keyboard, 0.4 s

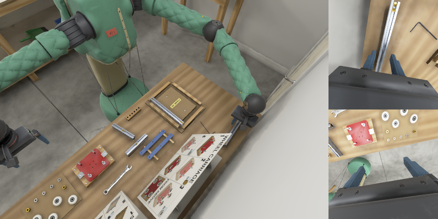R -481 697 210, 0 100 0, -67 0 -74, 110. L 399 904 424, 0 100 0, -78 0 62, 40. Base. Camera 974, 1 87 49, 100 -2 0

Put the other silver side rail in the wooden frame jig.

L> f4
